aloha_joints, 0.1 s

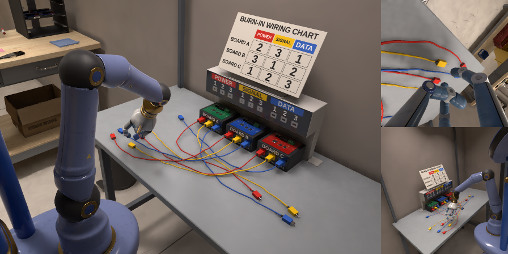R joints -6 7 10 121 39 55 -106, 385 223 925, -7 53 -85, -12 84 53, 33, tips 0 28 102, 19 11 147, -20 11 146. Torso joints 415. Base. Camera -133 -618 1569, 59 61 -53, 73 -68 3
[-0.097, 0.116, 0.172, 2.108, 0.673, 0.956, -1.848, 0.23, 0.000, 0.028, 0.102, 0.019, 0.011, 0.147, -0.020, 0.011, 0.146, 0.415, 0.000, 0.000, 0.000]

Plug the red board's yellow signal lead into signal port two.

[-0.102, 0.137, 0.180, 2.106, 0.672, 0.950, -1.877, 0.23, 0.000, 0.028, 0.102, 0.020, 0.011, 0.147, -0.020, 0.011, 0.146, 0.415, 0.000, 0.000, 0.000]
